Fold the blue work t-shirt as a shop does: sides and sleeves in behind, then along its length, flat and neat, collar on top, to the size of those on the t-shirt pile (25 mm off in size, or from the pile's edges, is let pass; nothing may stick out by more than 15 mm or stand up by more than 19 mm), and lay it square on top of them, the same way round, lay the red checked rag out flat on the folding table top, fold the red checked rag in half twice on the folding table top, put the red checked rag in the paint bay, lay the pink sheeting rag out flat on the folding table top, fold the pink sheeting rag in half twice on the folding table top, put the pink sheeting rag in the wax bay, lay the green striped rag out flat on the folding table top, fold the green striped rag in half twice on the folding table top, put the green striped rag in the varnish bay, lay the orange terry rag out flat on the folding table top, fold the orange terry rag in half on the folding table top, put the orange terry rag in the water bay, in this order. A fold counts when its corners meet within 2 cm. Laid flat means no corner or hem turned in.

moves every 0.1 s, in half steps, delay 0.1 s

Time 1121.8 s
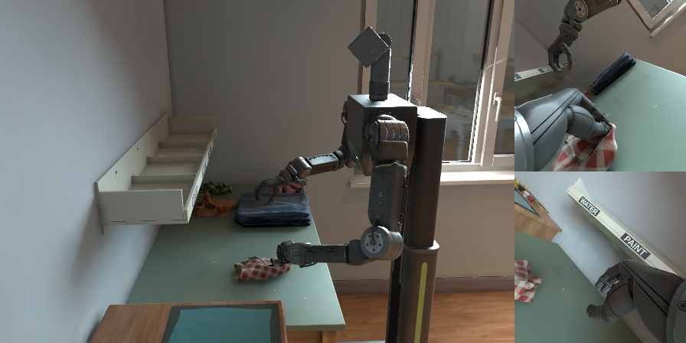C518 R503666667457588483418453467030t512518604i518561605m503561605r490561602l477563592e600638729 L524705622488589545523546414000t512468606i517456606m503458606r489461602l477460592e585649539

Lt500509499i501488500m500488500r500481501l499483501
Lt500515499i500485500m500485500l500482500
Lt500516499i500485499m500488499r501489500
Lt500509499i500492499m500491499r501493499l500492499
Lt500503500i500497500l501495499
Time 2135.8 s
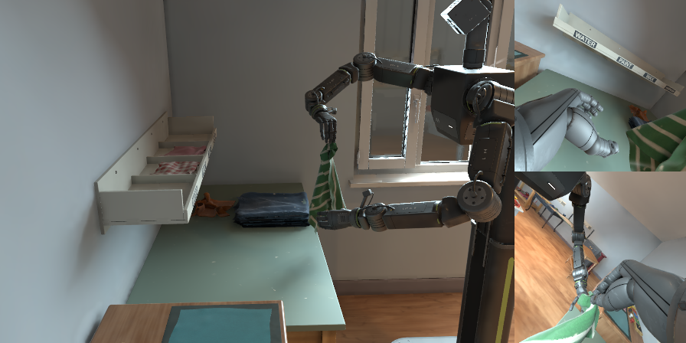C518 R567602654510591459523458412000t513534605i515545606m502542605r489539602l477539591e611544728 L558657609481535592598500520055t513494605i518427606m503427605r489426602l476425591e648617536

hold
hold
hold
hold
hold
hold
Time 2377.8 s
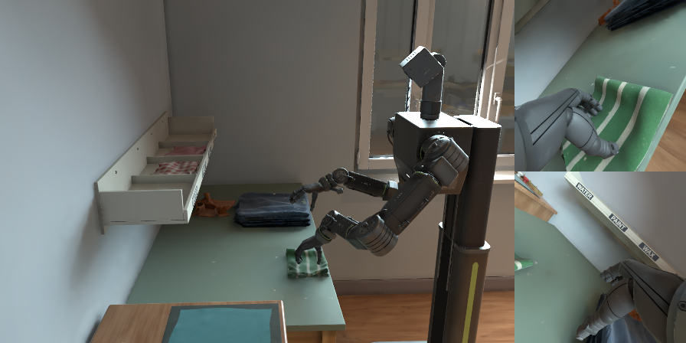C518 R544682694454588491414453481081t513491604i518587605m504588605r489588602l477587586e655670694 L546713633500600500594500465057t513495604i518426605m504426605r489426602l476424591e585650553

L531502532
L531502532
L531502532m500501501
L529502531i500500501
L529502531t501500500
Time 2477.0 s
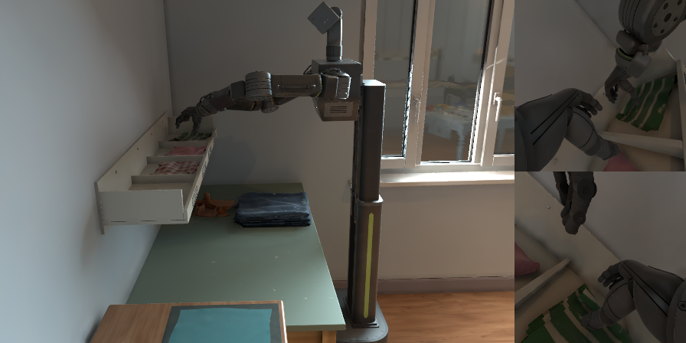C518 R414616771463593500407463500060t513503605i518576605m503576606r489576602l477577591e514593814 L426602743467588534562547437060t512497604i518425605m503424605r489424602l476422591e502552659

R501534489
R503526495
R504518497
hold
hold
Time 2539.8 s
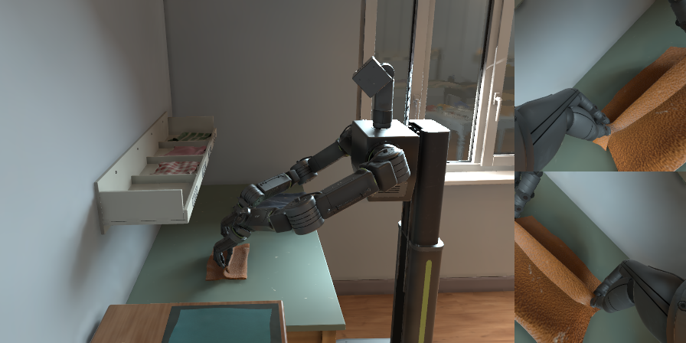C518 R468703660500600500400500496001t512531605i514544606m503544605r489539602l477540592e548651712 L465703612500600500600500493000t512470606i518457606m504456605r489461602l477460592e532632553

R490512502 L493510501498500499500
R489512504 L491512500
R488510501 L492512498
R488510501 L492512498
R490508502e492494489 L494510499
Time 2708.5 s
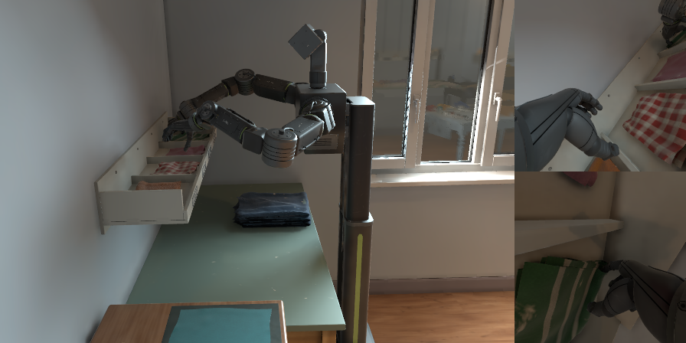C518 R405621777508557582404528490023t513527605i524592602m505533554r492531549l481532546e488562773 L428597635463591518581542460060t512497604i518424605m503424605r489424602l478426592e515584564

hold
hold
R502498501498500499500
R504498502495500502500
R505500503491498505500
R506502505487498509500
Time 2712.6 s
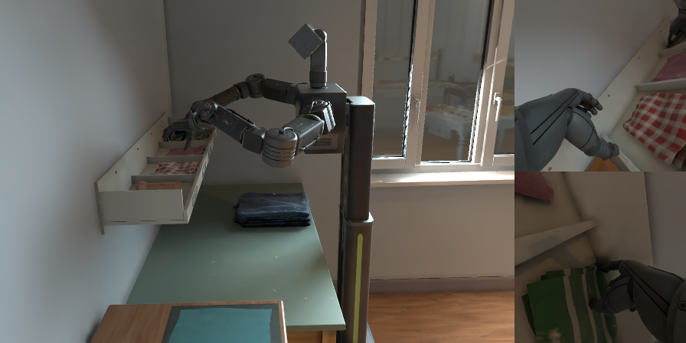C518 R407627777487586549401489495021t514529605i524592602m505533554r492531549l481532546e499569791 L428597635463591518581542460060t512497604i518424605m503424605r489424602l478426592e515584564

R504502502
hold
hold
Rt500494500
Rt502489500
Rt502487501
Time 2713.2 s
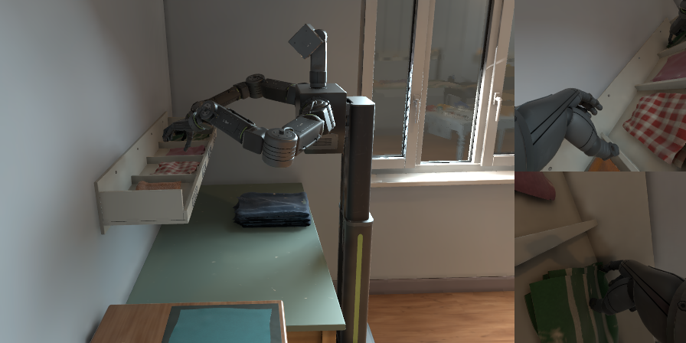C518 R407627777487586549401489495024t513526604i524592602m505533554r492531549l481532546e499569791 L428597635463591518581542460060t512497604i518424605m503424605r489424602l478426592e515584564

Rt501485501
Rt501484501
Rt501486500
Rt501489500
R502502501
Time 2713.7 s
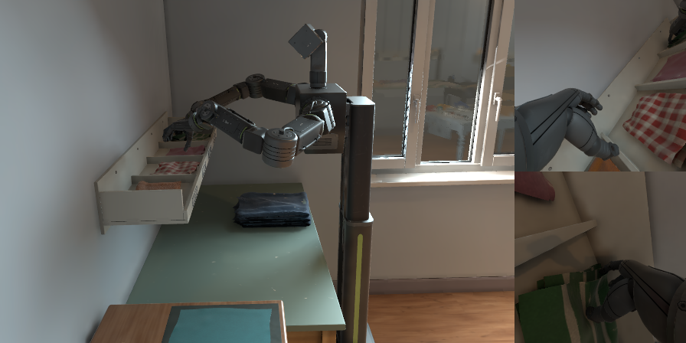C518 R407627777487586549401489495037t512513605i524591602m505533554r492531549l481532546e499569791 L428597635463591518581542460060t512497604i518424605m503424605r489424602l478426592e515584564

Ri500501500
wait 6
R504504502
hold
R504502502
R504502502500502500500
hold
hold
hold
Rt504487500
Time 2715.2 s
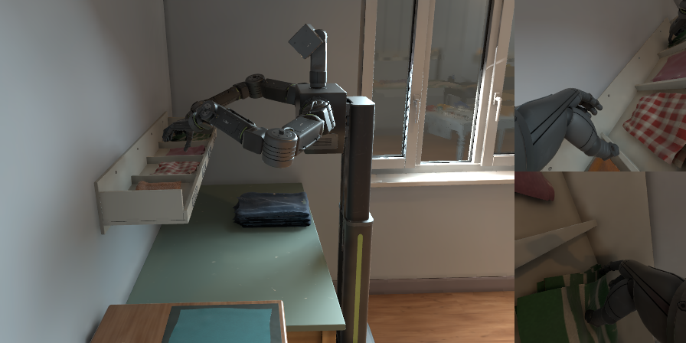C518 R407627777488586549401489495039t511511605i524591602m505533554r492531549l481532546e499569791 L428597635463591518581542460060t512497604i518424605m503424605r489424602l478426592e515584564

Rt504485500
Rt504485500
Rt503485499
Rt503485498
Rt503486497
Rt503490497
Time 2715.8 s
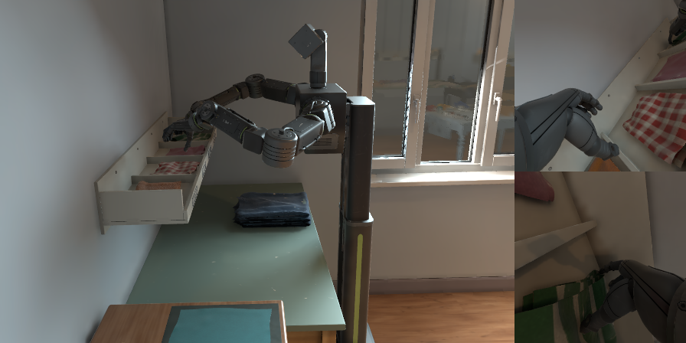C518 R407627777488586549401489495056t511494604i524592602m505533554r492531549l481532546e499569790 L428597635463591518581542460060t512497604i518424605m503424605r489424602l478426592e515584564

hold
hold
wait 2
R504498502
R504492502
R504486500
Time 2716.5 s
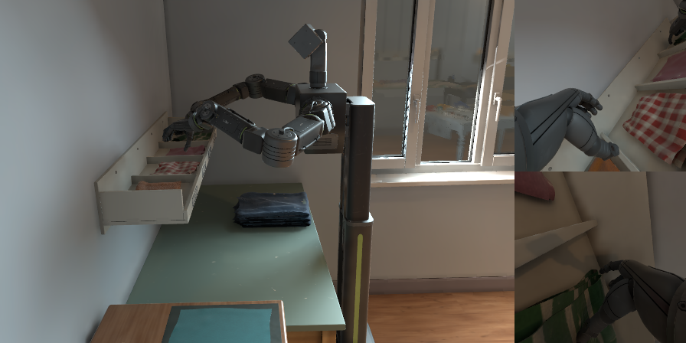C518 R407627777488586549401489495064t512486602i524592602m505533554r492531549l481532546e499569791 L428597635463591518581542460060t512497604i518424605m503424605r489424602l478426592e515584564

R505478498
R507470499t501499500
R512462499498500499500
R513460501492502494500
R513458506483504490500
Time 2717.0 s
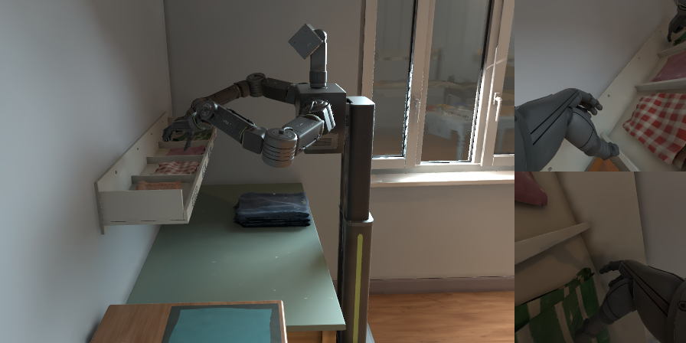C518 R408622777488586549401489495065t514486602i524592602m505533554r492531549l481532546e501567792 L428597635463591518581542460060t512497604i518424605m503424605r489424602l478426592e515584564

R513464510476506485500
R512470512474506481500
R512476512472506480500
R510480511470506479500
R511484510469506481500
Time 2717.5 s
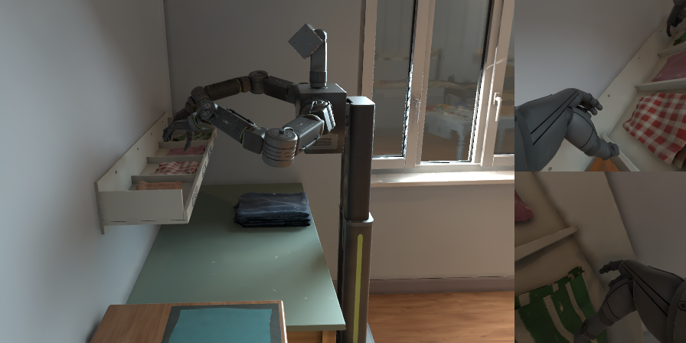C518 R410616779502595532400502501065t514485602i524592602m505533554r492531549l481532546e502565793 L428597635463591518581542460060t512497604i518424605m503424605r489424602l478426592e515584564

R509486509469506481500
R509488509473506483500
R509492509476504485500
R507494508482504487500
R506496505486502491500
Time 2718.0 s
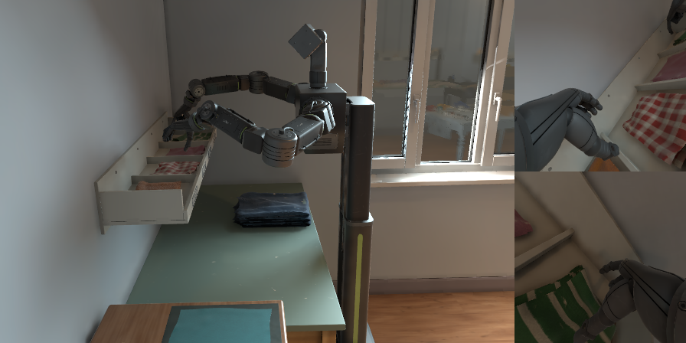C518 R412614780515598513401515503065t514485602i524592602m505533554r492531549l481532546e502565792 L428597635463591518581542460060t512497604i518424605m503424605r489424602l478426592e515584564

hold
hold
R504500502
hold
hold
hold
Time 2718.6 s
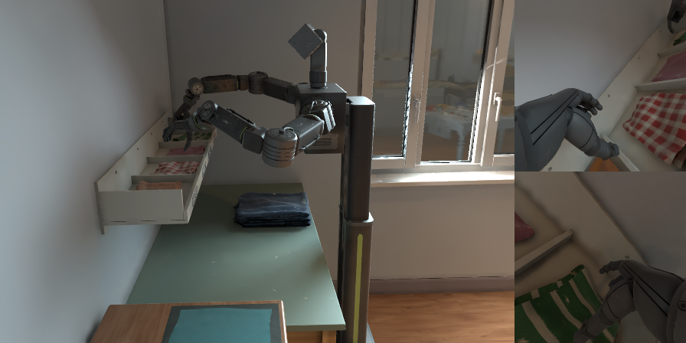C518 R412614780517598510401517503065t514485602i524592602m505533554r492531549l481532546e501566792 L428597635463591518581542460060t512497604i518424605m503424605r489424602l478426592e515584564

Rt500501500i498499501m500499509r500498503l500499501
Rt499502501i496498502m499509534r500499524l501496511
Rt499503501i494496502m499535548r498518547l500506535
Rt499503501i495497501m498555540r498548550l496535544
Ri497499501m499548519r498555531l493558529
Rm500525504l494548508
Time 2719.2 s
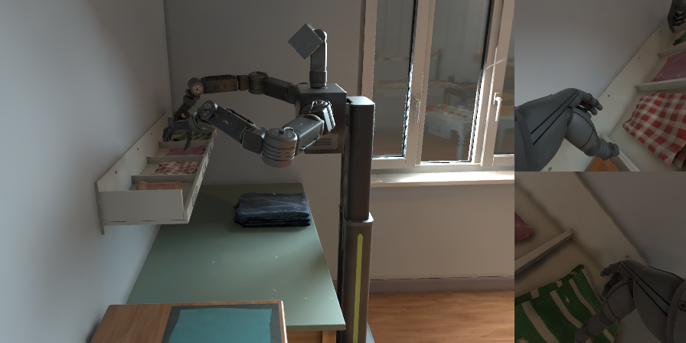C518 R412614780517598510401517503081t513489603i518589604m503579606r490568604l477559592e501566792 L428597635463591518581542460060t512497604i518424605m503424605r489424602l478426592e515584564

Rm500510499l498528494
Rr500511498l500510496
hold
Rl501502499
hold
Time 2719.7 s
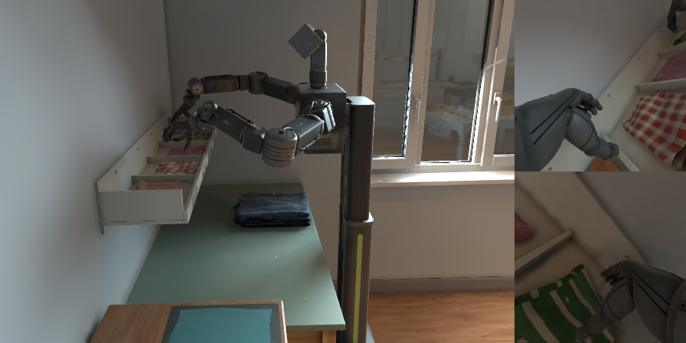C518 R412614780517598510401517503081t513489603i518590604m503589605r490590603l476587586e501566792 L428597635463591518581542460060t512497604i518424605m503424605r489424602l478426592e515584564

hold
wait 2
R506498492502500501500t500504501i500496501m500496500r500496500l500497502
R508498484505500503500e497492496
R509496471511500505500l500498501e500486496
R511494457514498507500e498486495
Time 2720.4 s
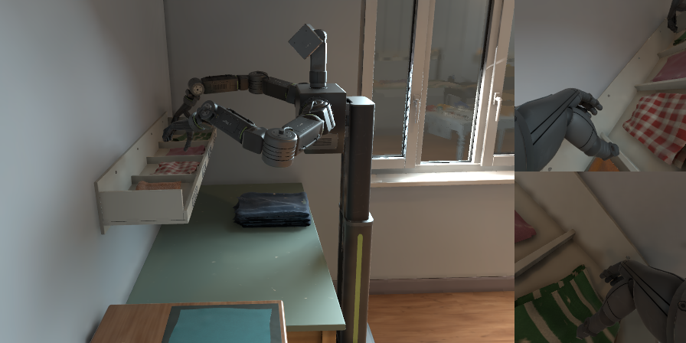C518 R413614778516598513401516503081t513493604i517586605m503586605r490586603l476585587e502564792 L428597635463591518581542460060t512497604i518424605m503424605r489424602l478426592e515584564

R515492443517498510500e496484494
R518492433521498512500e493484490
R520494430523498513500e490478484
R520494430525496514500e485480480
R518494433522496510500
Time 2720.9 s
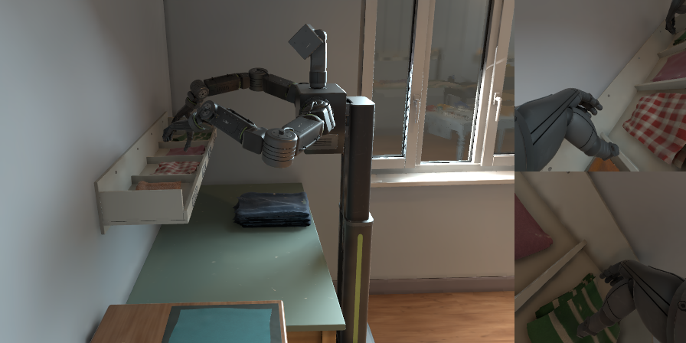C518 R416613766507596527400507503080t513493604i517585605m503585605r490586603l477584588e501560791 L428597635463591518581542460060t512497604i518424605m503424605r489424602l478426592e515584564

R516496441520496509500
R512498455514498507500
R508498468511498505500
R506500483
hold
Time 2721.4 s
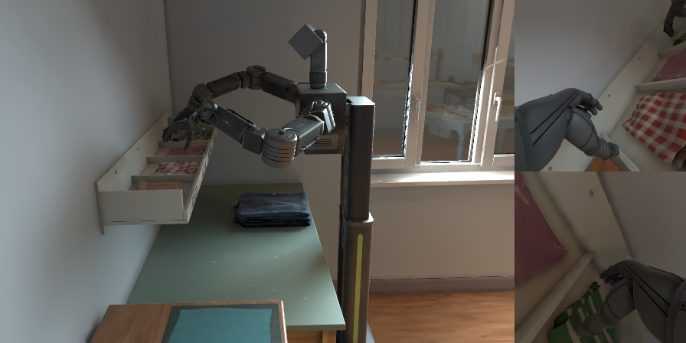C518 R417612757502593538400501502080t513493604i517585605m503585605r490586603l477584588e499559787 L428597635463591518581542460060t512497604i518424605m503424605r489424602l478426592e515584564

hold
hold
R505496498498500504500
R509492495496498505500
R517486492491494509500
R523482489486492511500
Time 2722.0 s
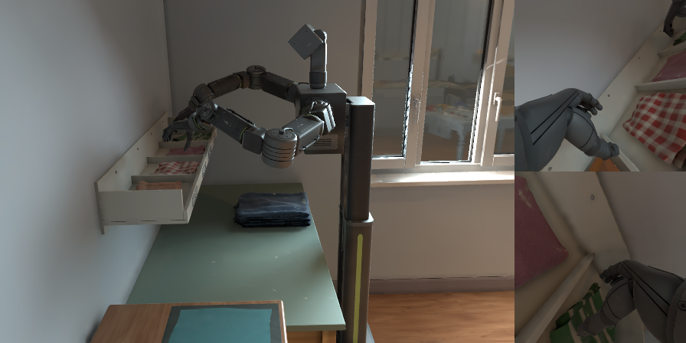C518 R419611756498594535400498500080t513493604i517585605m503585605r490586603l477584588e500559789 L428597635463591518581542460060t512497604i518424605m503424605r489424602l478426592e515584564

R531476486482490516500
R535472481478488518500
R536470479477486520500
R537470478477486520500
R537472478477486520500
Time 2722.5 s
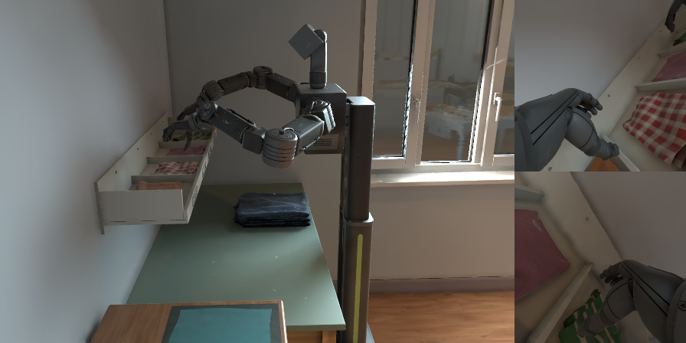C518 R424606752485596522401486493080t513493604i517585605m503585605r490586603l477584588e509560797 L428597635463591518581542460060t512497604i518424605m503424605r489424602l478426592e515584564

R536472479475486519500
R536472479475486521500
R536472479475486521500
R535474481478488518500
R532478484482488516500
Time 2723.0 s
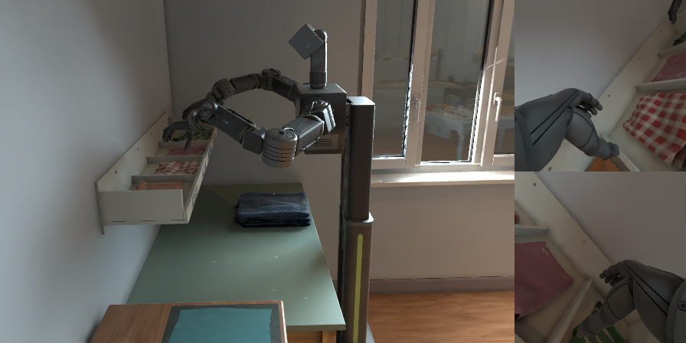C518 R431600746468595502406469487080t513493604i517585605m503585605r490586603l477584588e518564804 L428597635463591518581542460060t512497604i518424605m503424605r489424602l478426592e515584564

R524482487485490513500
R518486491489494510500
hold
hold
hold
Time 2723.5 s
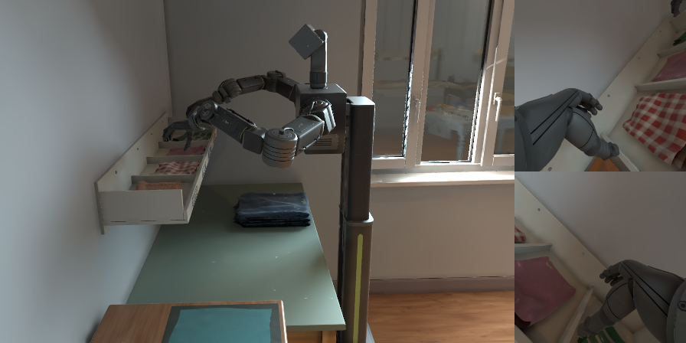C518 R434598745463593495408463486080t513493604i517585605m503585605r490586603l477584588e523566806 L428597635463591518581542460060t512497604i518424605m503424605r489424602l478426592e515584565

hold
B498500500
B491500500
B481500500
B470500500
B461500500
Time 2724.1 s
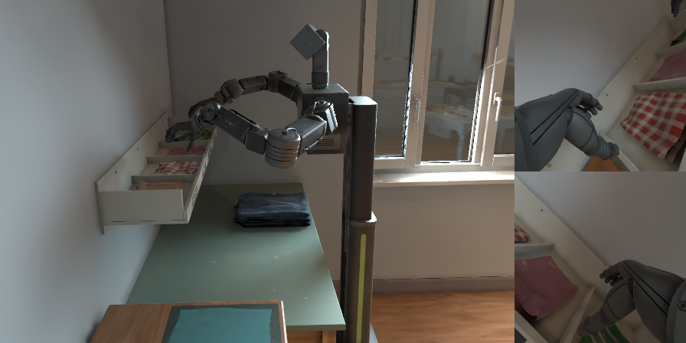C518 R442599745463593495408463486080t513493604i517585605m503585605r490586603l477584588e530567806 L437597635463591518582541460060t512497604i518424605m503424605r489424602l478426592e522584564

B452500500
B445500500
B439500500
B435500501
B432500501
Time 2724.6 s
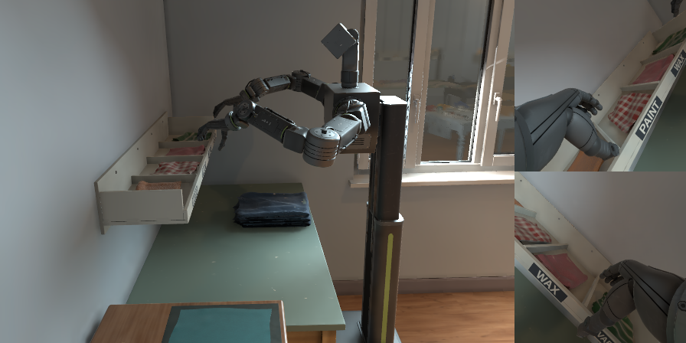C518 R470598744463593495408463486080t513493604i517585605m503585605r490586603l477584588e560567806 L465597634463591518582542460060t512497604i518424605m503424605r489424602l478426592e552584564

B431501500
B430501500
R503498499 B432500500
B436500500
B441500500
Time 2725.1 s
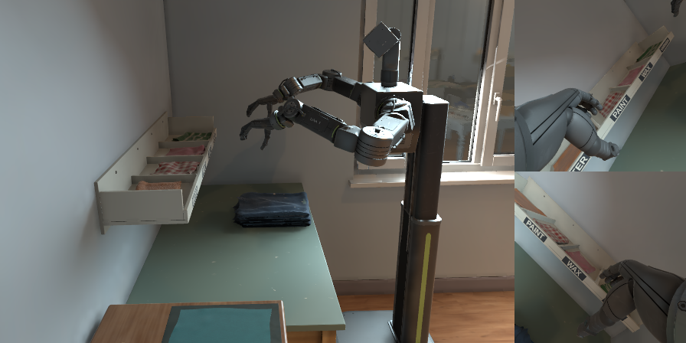C518 R507598743463593495408463486080t513493604i517585605m503585605r490586603l477584588e595566805 L502597633462591518581542460060t512497604i518424605m503424605r489424602l478426592e588584563

B447500500
B454500500
B463500500
B472500500
B483500500
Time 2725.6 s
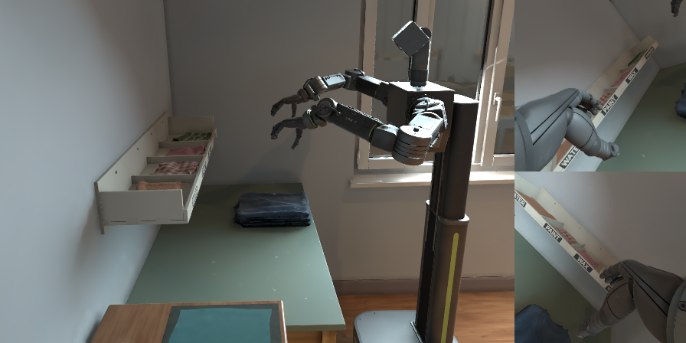C518 R530598742463593495408463486080t513493604i517585605m503585605r490586603l477584588e618566804 L524597633462591518581542460060t512497604i518424605m503424605r489424602l478426592e610584563

B493500500
hold
hold
hold
hold
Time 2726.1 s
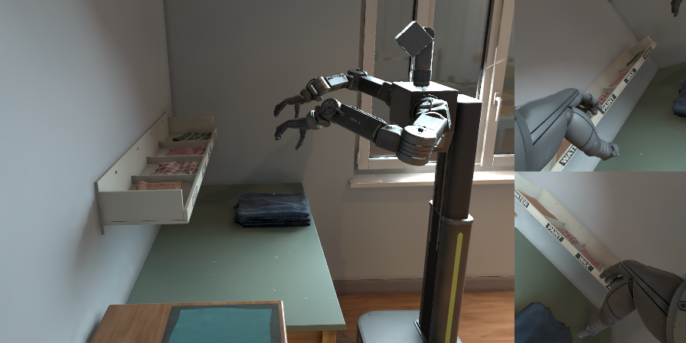C518 R530599743464593495408463486080t513493604i517585605m503585605r490586603l477584588e620566804 L524597633463591518582541460060t512497604i518424605m503424605r489424602l478426592e612584562

hold
hold
hold
hold
hold
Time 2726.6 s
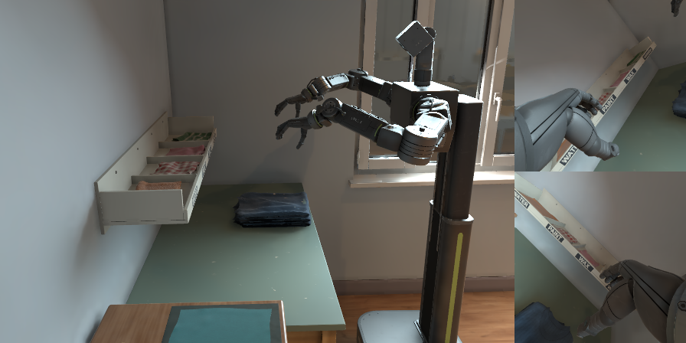C518 R531598743463593495408463486080t513493604i517585605m503585605r490586603l477584588e620566804 L525597633463591518582542460060t512497604i518424605m503424605r489424602l478426592e612584562

hold
hold
hold
hold
hold
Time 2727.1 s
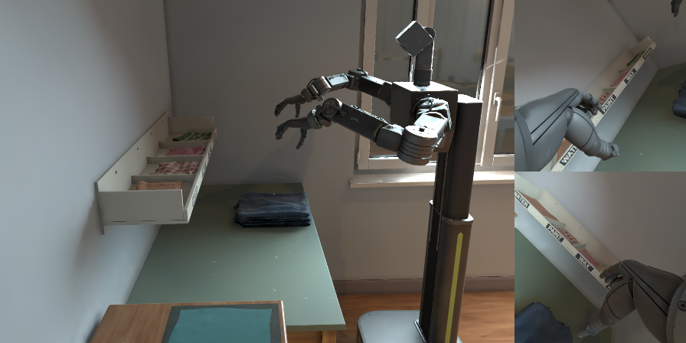C518 R531598742463593495408463486080t513493604i517585605m503585605r490586603l477584588e620566804 L525597633462591518581542460060t512497604i518424605m503424605r489424602l478426592e612584562

hold
hold
hold
hold
hold
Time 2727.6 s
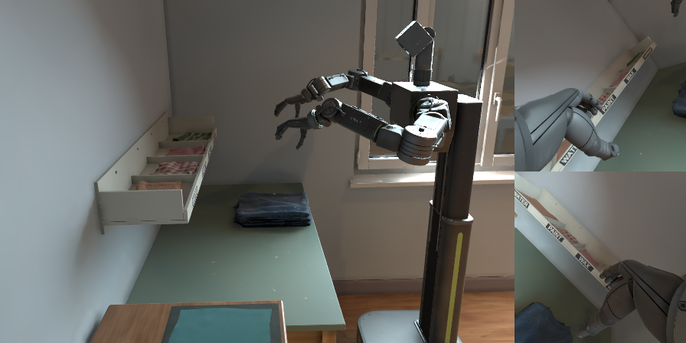C518 R531598742463593495408463486080t513493604i517585605m503585605r490586603l477584588e620566804 L525597633462591518582542460060t512497604i518424605m503424605r489424602l478426592e612584562

hold
hold
hold
hold
hold
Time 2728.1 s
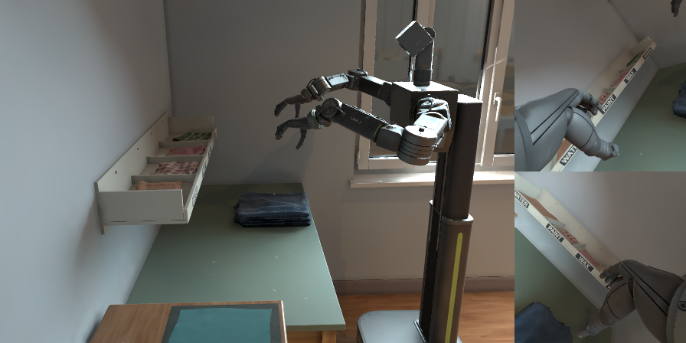C518 R531598742463593495408463486080t513493604i517585605m503585605r490586603l477584588e620566804 L525597633463591518582542460060t512497604i518424605m503424605r489424602l478426592e612584562

done
